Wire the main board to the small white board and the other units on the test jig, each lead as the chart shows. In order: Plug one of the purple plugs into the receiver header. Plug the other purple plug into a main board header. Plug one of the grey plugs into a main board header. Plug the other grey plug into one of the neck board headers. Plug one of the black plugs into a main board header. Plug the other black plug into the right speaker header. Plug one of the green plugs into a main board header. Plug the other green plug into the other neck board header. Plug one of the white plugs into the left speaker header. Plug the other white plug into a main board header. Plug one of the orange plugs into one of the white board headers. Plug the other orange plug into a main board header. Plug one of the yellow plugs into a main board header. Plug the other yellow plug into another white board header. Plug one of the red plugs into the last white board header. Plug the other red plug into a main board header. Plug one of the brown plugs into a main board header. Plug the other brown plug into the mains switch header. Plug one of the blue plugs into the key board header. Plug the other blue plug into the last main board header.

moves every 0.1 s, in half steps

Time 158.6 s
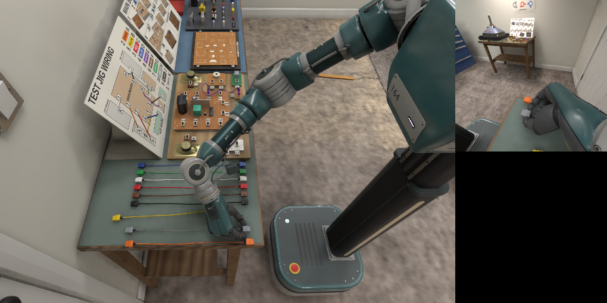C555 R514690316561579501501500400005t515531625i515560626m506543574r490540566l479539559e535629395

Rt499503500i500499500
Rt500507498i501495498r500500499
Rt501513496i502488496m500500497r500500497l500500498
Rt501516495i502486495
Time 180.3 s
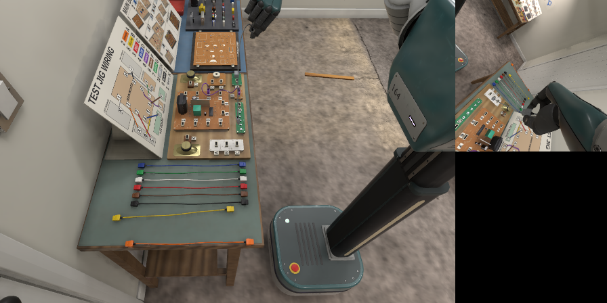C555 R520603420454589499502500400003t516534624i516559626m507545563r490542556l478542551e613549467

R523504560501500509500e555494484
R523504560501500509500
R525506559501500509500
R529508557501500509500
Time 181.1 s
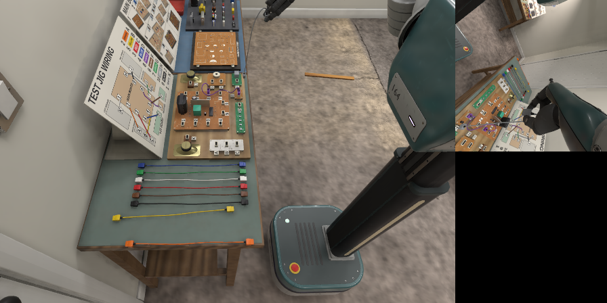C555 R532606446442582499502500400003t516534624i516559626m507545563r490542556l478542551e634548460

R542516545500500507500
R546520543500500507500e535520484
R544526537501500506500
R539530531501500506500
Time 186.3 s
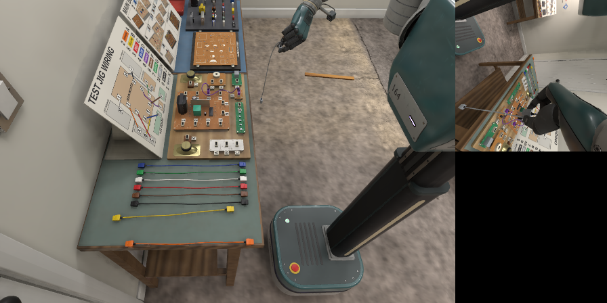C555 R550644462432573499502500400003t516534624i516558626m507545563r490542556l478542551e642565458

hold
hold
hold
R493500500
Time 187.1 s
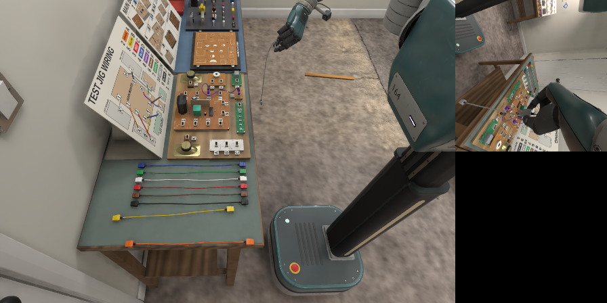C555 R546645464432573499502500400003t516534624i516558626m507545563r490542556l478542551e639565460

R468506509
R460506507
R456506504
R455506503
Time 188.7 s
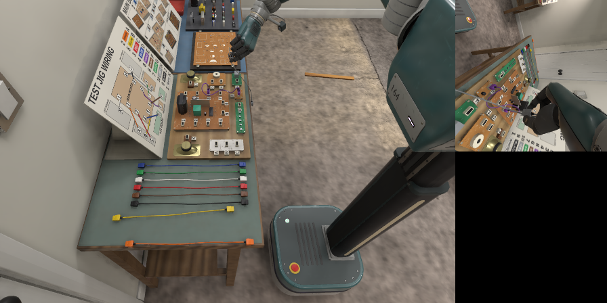C555 R506652458432573499502500400003t516534624i516558626m507545563r490542556l478542551e604571471

R457510486
R459512485
R458514483
R456516484
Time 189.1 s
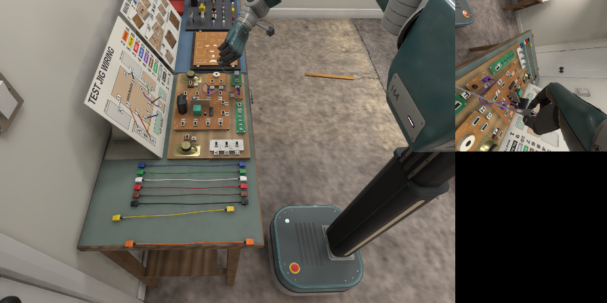C555 R496656455432573499502500400003t516534624i516558625m507545563r490542556l478542551e594572472

R457518486
R458518487
R458516487
R461516488
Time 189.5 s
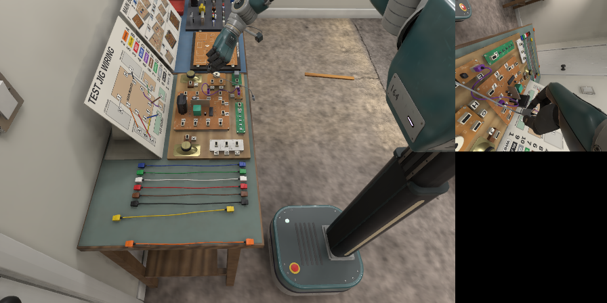C555 R486660453432573499502499400003t516534624i516558625m507545563r490542556l478542551e582574470

R461516488e445506488
R458516487
R458518487
R461522488
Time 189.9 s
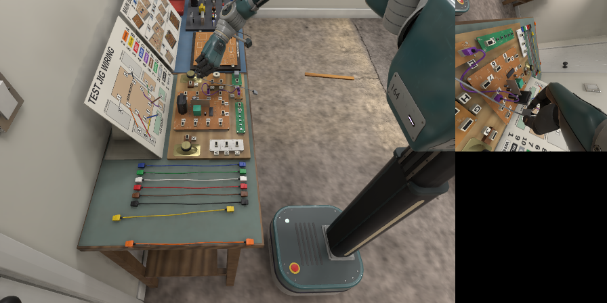C555 R477665451432574498502499400003t516534624i516558625m507545563r490542556l478542551e570576468

R463520491
R467520491
R473518493
R475514493
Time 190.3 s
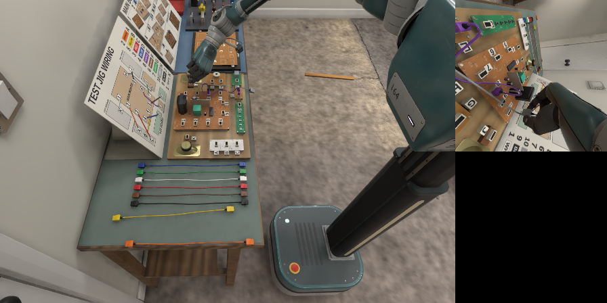C555 R469669449432573499502500400003t516534624i516558625m507545563r490542556l478542551e562580464

R480512493
R487508494
R493504495
R496500498
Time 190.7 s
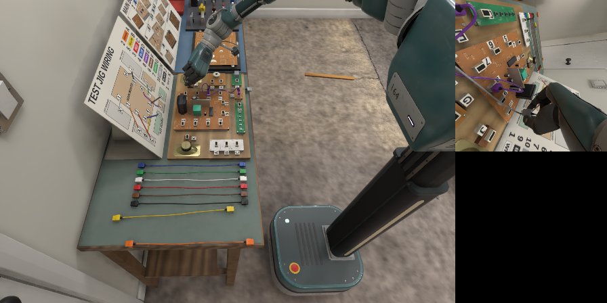C555 R466671449432573499502500400003t516534624i516558625m507545563r490542556l478542551e558582462

hold
hold
hold
hold
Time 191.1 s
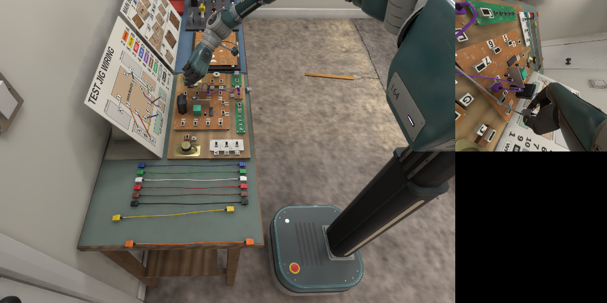C555 R466671449432573499502500400003t516534624i516558625m507545563r490542556l478542551e557582461

hold
hold
hold
hold
R505498497
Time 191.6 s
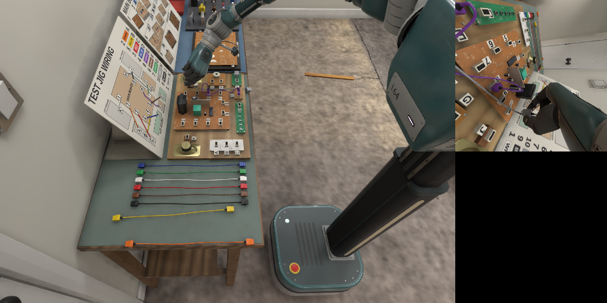C555 R466671449432573499502500400003t516534624i516558625m507545563r490542556l478542551e557582461

hold
hold
hold
R502498499
R501502502
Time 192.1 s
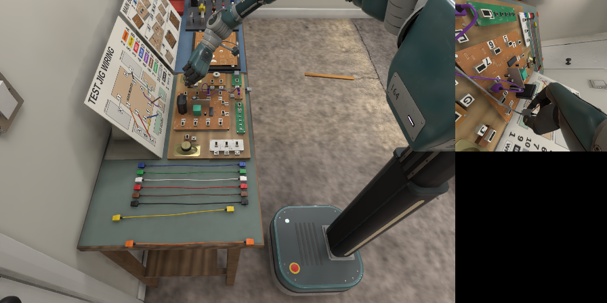C555 R466671449432573499501500400003t516534624i516558625m507545563r490542556l478542551e558582462

R500506504
R500506504
R500506504
R500506504
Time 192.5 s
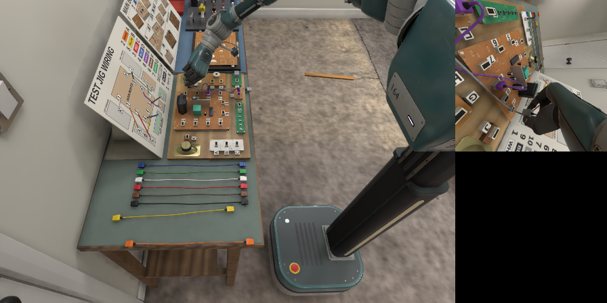C555 R466673450432573499502500400003t516534624i516558625m507545563r490542556l478542551e556584461

R500506504502500499500
R500506504t501525490
R501506506
R501506506
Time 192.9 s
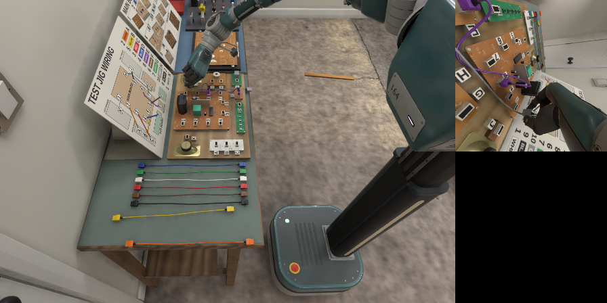C555 R465675452432574499502500400003t514534624i516558625m507545563r490542556l478542551e555585460

R502506503
R501506502
R499506503
R498508501
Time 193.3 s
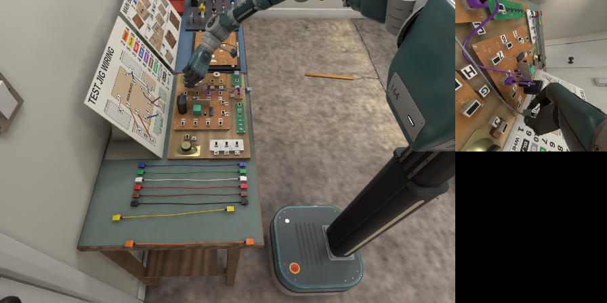C555 R465677453432574499502500400003t513534624i516558626m507545563r490542556l478542551e554587458

R498508501t505524491
R497508499
R498508497
R499508494
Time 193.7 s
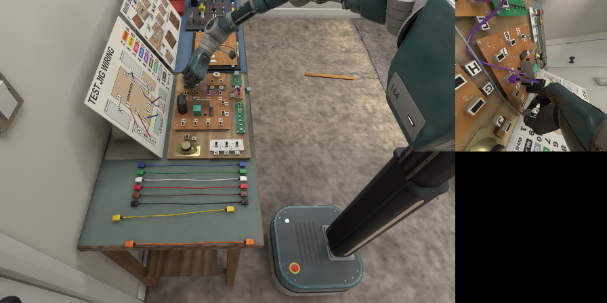C555 R464679453432574499502500400003t515534624i516558625m507545563r490542556l478542551e552589457

R499506491
R500502488
R500500488
R502498487
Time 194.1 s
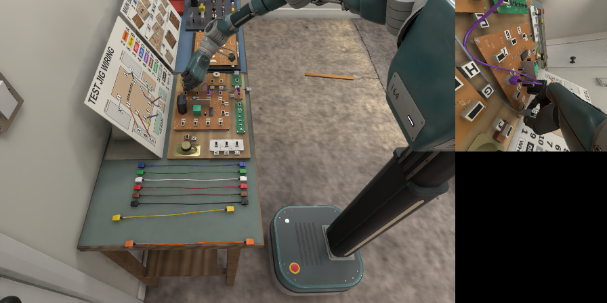C555 R463681452432574499502500400003t515534624i516558625m507545563r490542556l478542551e552590456

R503498485
R503498485
R502498487
R501498490
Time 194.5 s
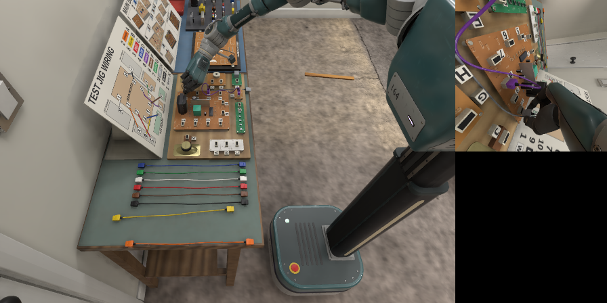C555 R463681449432574499502500400003t515534624i516558625m507545563r490542556l478542551e552590457

hold
hold
hold
hold
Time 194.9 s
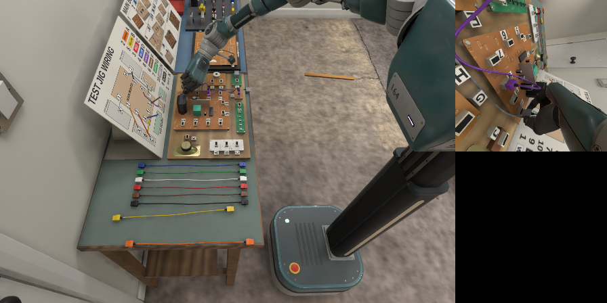C555 R463681449432574499502500400003t515534624i516558625m507545563r490542556l478542551e552590457

hold
hold
hold
hold
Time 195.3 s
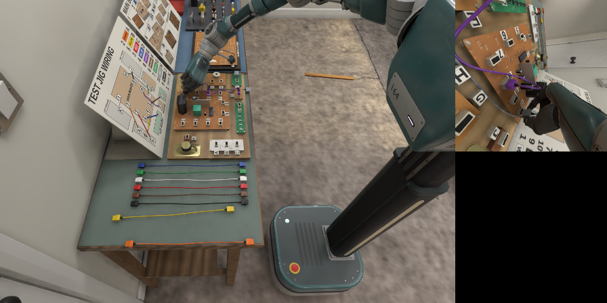C555 R463681449432574499502500400003t515534624i516558625m507545563r490542556l478542551e552590457

Rt505525490
hold
hold
hold
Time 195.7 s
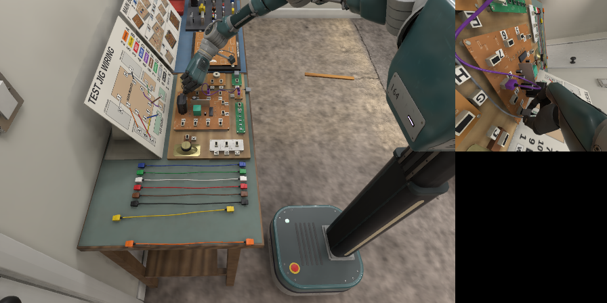C555 R463681449432574499502500400003t516534624i516558625m507545563r490542556l478542551e552590457

hold
hold
hold
R502498496498498501500
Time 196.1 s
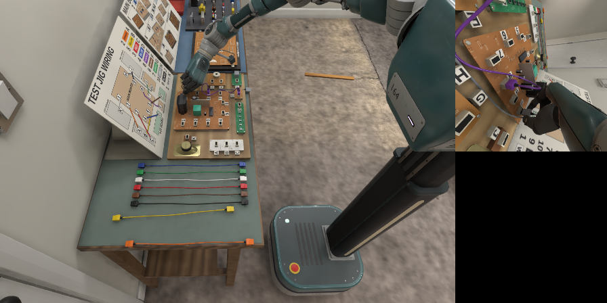C555 R463681449432574499502500400003t517534624i516558625m507545563r490542556l478542551e552590457

R504498495497498502500
R504498495495498503500
R503498498495496503500
R502500499497496502500
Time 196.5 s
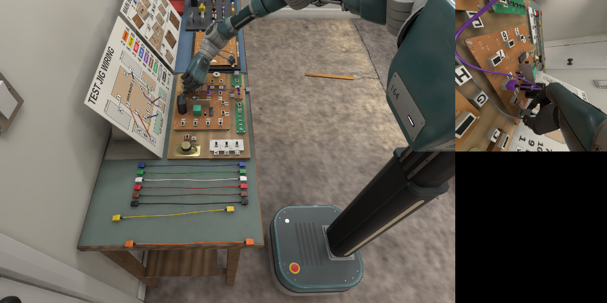C555 R463681448431572495504497400003t517534624i516558625m507545563r490542556l478542551e552591456

R502498496497498502500
R503498498
R503498498499500503500t502526489
hold
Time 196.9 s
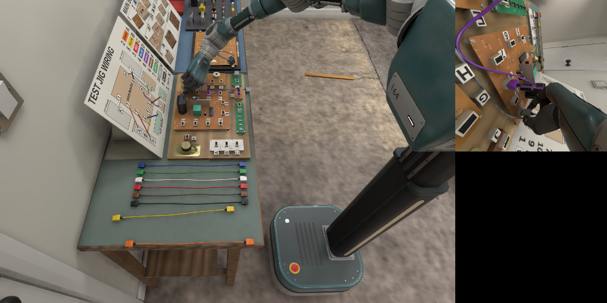C555 R463681448430571493505495400003t516534624i516558625m507545563r490542556l478542551e551593455

hold
hold
hold
hold
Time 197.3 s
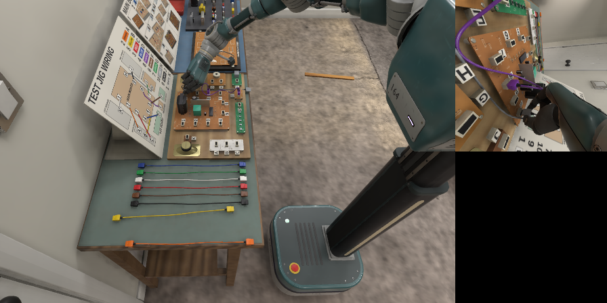C555 R463681448430571493505495400003t516534624i516558625m507545563r490542556l478542551e551593455

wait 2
R502498499
R503498501
hold
R502498499
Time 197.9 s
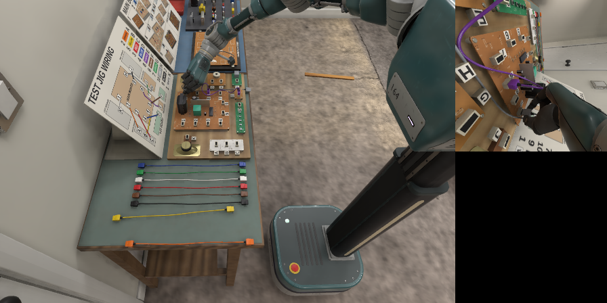C555 R463681449430571493505495400003t516534624i516558625m507545563r490542556l478542551e551593455

hold
hold
hold
hold
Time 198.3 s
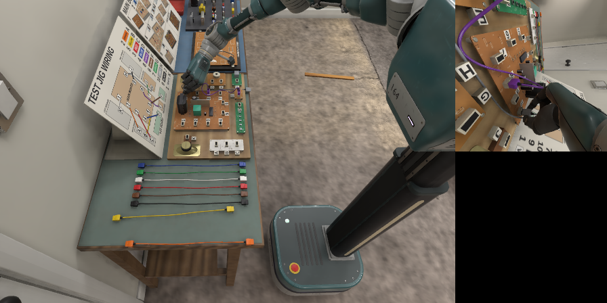C555 R463681449430571493505495400003t516534624i516558625m507545563r490542556l478542551e551593455

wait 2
R502500496
R502502496
hold
R502502496
